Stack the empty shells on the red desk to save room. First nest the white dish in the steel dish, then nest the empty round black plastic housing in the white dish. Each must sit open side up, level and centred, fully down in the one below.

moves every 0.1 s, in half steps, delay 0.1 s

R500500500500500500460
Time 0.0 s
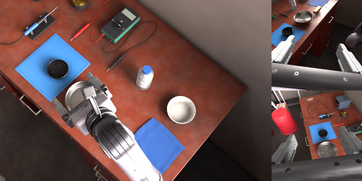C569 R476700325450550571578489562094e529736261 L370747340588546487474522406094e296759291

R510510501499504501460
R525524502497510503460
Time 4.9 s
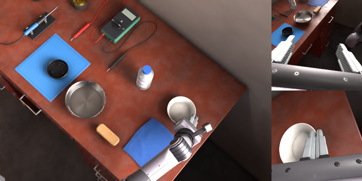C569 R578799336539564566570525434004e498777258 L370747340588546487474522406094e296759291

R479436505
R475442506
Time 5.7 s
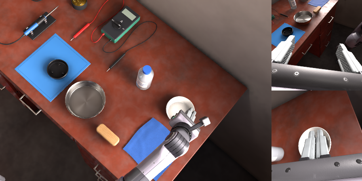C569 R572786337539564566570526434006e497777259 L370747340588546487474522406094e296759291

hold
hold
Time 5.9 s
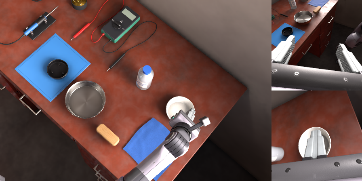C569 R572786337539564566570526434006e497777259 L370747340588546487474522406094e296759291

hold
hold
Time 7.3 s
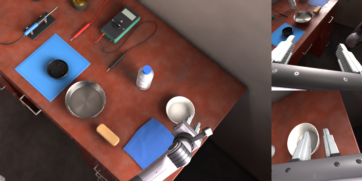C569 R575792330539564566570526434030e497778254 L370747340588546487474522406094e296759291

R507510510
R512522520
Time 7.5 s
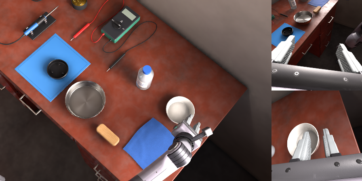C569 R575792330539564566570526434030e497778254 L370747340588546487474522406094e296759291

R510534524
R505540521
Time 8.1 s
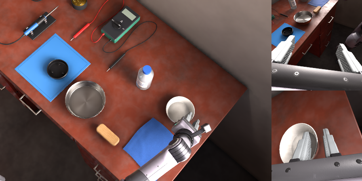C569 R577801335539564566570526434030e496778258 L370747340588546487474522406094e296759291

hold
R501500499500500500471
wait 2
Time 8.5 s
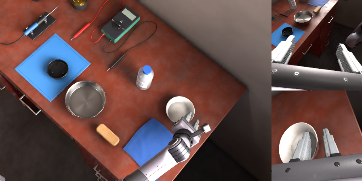C569 R577801335539563566570526434030e496778258 L370747340588546487474522406094e296759291

hold
hold
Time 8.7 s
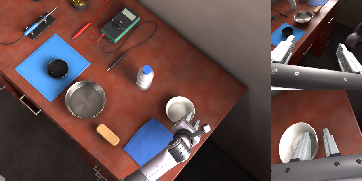C569 R577801335539563567570526434005e496778258 L370747340588546487474522406094e296759291

hold
hold
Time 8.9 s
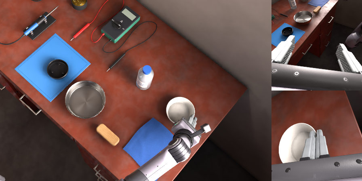C569 R577801335539564566570526434004e496778258 L370747340588546487474522406094e296759291

hold
R499488501
R496470501
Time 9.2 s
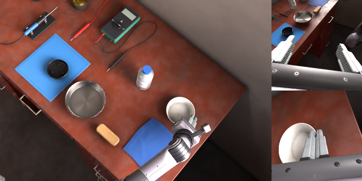C569 R576801335539564566570526434004e496778258 L370747340588546487474522406094e296759291

R487446504
R479434505
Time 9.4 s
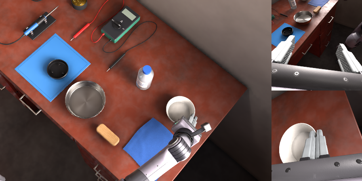C569 R576796335539564566570525434004e497778258 L370747340588546487474522406094e296759291

R475442506
R477460506
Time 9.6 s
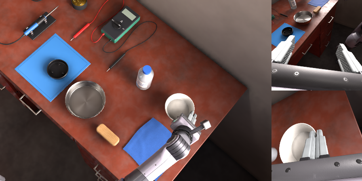C569 R573789336540564566570525434004e497778258 L370747340588546487474522406094e296759291

R486480506
hold
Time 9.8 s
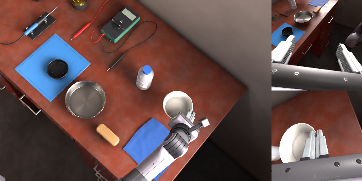C569 R571787336540564566570525434004e497778258 L370747340588546487474522406094e296759291

R500498500
hold
R496498499
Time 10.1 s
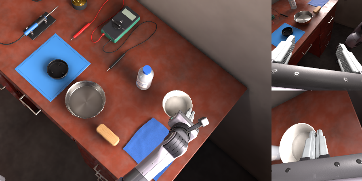C569 R571787336539564566570525434004e497778258 L370747340588546487474522406094e296759291

R480492500501496501500
R458486501501490501500e484510493
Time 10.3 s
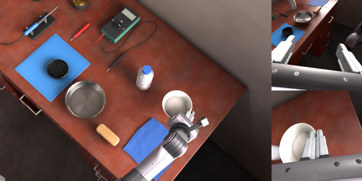C569 R570786336539564567571526434004e496778257 L370747340588546487474522406094e296759291

R425476503500482500500e474516486
R398472504500478500500
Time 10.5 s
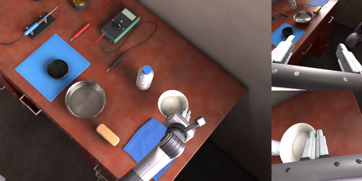C569 R563784337535563569575526438004e494780256 L370747340588546487474522406094e296759291

R384474507500474500500
R381478510501472501500
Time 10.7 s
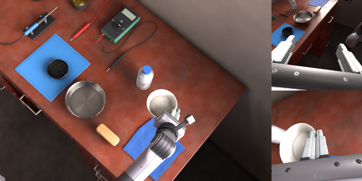C569 R551781337529563572580525445004e490782253 L370747340588546487474522406094e296759291

R380486514500472503500
R379492519500472503500e466514489
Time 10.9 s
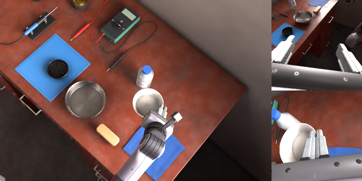C569 R539779339522563574585526453004e487783251 L370747340588546487474522406094e296759291

R377498520500472500500e462514493
R380504523500472500500
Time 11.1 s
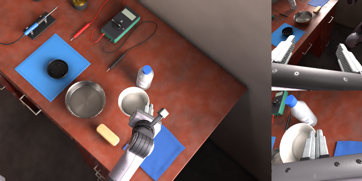C569 R526779341515564576589526462004e483784250 L370747340588546487474522406094e296759291

R382510524501472501500
R383518529500472503500
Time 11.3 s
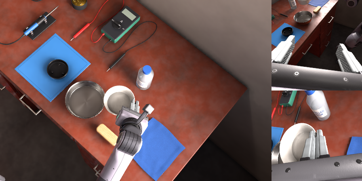C569 R514780343507563577592525470004e480786250 L370747340588546487474522406094e296759291

R384524530500474503500
R393526530500476500500e465508505
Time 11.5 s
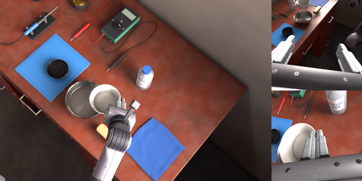C569 R503782347500564577594526479004e477786249 L370747340588546487474522406094e296759291

R414524525500480500500
R441518518501486501500
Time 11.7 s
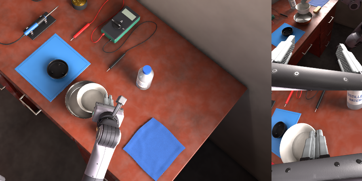C569 R493785350494564577596525486004e473787250 L370747340588546487474522406094e296759291

R470510510501492501500
hold
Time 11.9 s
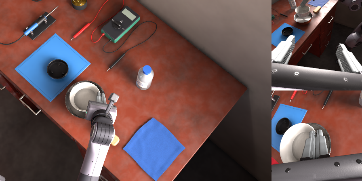C569 R489786351492563577596526489004e472788250 L370747340588546487474522406094e296759291

hold
hold
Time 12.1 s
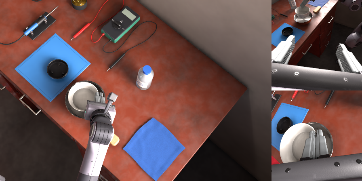C569 R489786351491563577596526490004e472787250 L370747340588546487474522406094e296759291

hold
R501508501
R501518504
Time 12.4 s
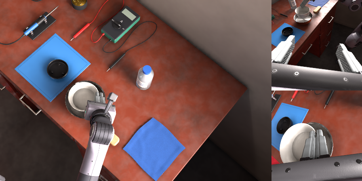C569 R489786351491563577596526490004e472787250 L370747340588546487474522406094e296759291

R503532506
R503540506
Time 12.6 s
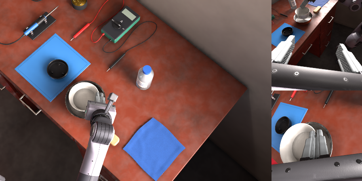C569 R490790352491563577596526490004e472788249 L370747340588546487474522406094e296759291

R501540504
R500532503
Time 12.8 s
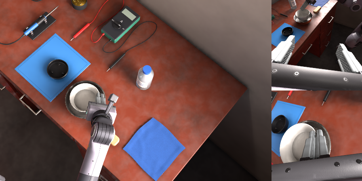C569 R490794353491563577596526490004e471788248 L370747340588546487474522406094e296759291

R500520500
R500512500500500500514
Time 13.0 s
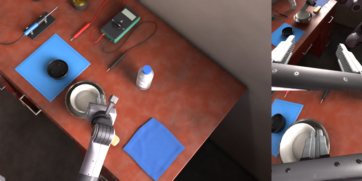C569 R490796353491563577596526490004e470788247 L370747340588546487474522406094e296759291

R500504500500500500511
hold
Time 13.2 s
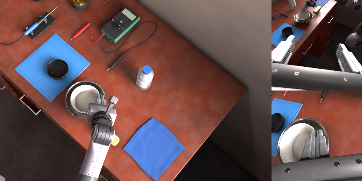C569 R490797353491563577596526490004e470788247 L370747340588546487474522406094e296759291

hold
hold
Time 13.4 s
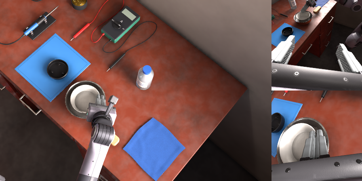C569 R490797353491563577596526490017e470788247 L370747340588546487474522406094e296759291

R500500500
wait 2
R503484500
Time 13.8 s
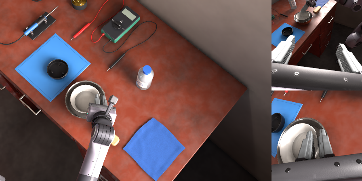C569 R490797353491563577596526490015e470788247 L370747340588546487474522406094e296759291

R507466501
R503454511499494499500
